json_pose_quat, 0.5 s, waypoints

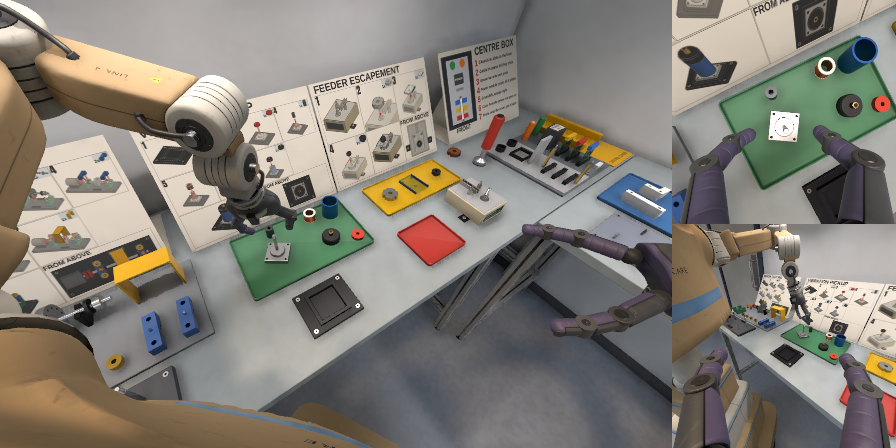R 369 -128 261, -16 95 -26, 99 15 -5, 126, tips 0 -74 146, 0 74 147. L 396 330 104, 32 12 -94, 51 -86 6, 67, tips 0 42 146, 0 -41 147. Base. Camera 92 32 550, 62 28 -74, 41 -91 0
{"right": {"position": [0.369, -0.128, 0.261], "rotation": [0.475, -0.528, -0.592, -0.381], "gripper": 0.126, "thumb": [0.000, -0.074, 0.146], "index": [0.000, 0.074, 0.147]}, "left": {"position": [0.396, 0.330, 0.104], "rotation": [0.015, -0.948, -0.267, -0.173], "gripper": 0.067, "thumb": [0.000, 0.042, 0.146], "index": [0.000, -0.041, 0.147]}, "base": [0.000, 0.000, 0.000]}

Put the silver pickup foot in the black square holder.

{"left": {"position": [0.397, 0.328, 0.096], "rotation": [0.038, -0.963, -0.193, -0.185]}}
